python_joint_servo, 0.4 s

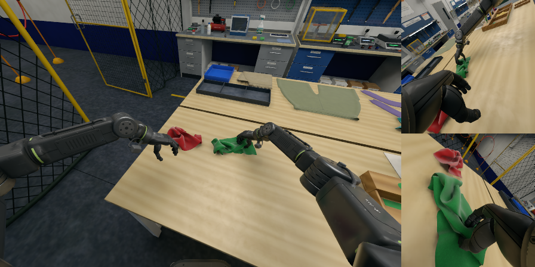R joints 58 28 -65 39 97 -43 -52, 665 -234 13, 4 4 -100, 74 67 5, 31, tips 13 21 103, 17 64 105, 3 65 105, -11 65 102, -23 66 92. L joints 76 55 -87 107 97 -49 -13, 479 127 167, -15 -9 -98, -49 87 0, 44, tips 12 -11 104, 17 -68 105, 4 -67 105, -11 -68 102, -23 -69 92. Torso joints 763. Base. Head 0 45. Camera 136 0 635, 70 0 -71, 0 -100 0
right.servo_j([1.007, 0.484, -1.134, 0.679, 1.694, -0.753, -0.901])
right.gripper.move(0.031)
right.move_thumb(0.013, 0.021, 0.103)
right.move_index(0.017, 0.064, 0.105)
right.move_middle(0.003, 0.065, 0.105)
right.move_ring(-0.011, 0.065, 0.102)
right.move_little(-0.023, 0.066, 0.092)
left.servo_j([1.326, 0.955, -1.522, 1.861, 1.694, -0.855, -0.219])
left.gripper.move(0.044)
left.move_thumb(0.012, -0.011, 0.104)
left.move_index(0.017, -0.068, 0.105)
left.move_middle(0.004, -0.067, 0.105)
left.move_ring(-0.011, -0.068, 0.102)
left.move_little(-0.023, -0.069, 0.092)
torso.move(0.763)
base.move(0.000, 0.000, 0.000)
head.move(-0.001, 0.786)

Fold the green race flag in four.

right.servo_j([1.006, 0.484, -1.133, 0.679, 1.695, -0.752, -0.901])
right.gripper.move(0.002)
right.move_thumb(0.015, 0.038, 0.099)
right.move_index(0.017, 0.051, 0.103)
right.move_middle(0.003, 0.055, 0.104)
right.move_ring(-0.011, 0.056, 0.103)
right.move_little(-0.023, 0.058, 0.092)
left.move_thumb(0.013, -0.011, 0.104)
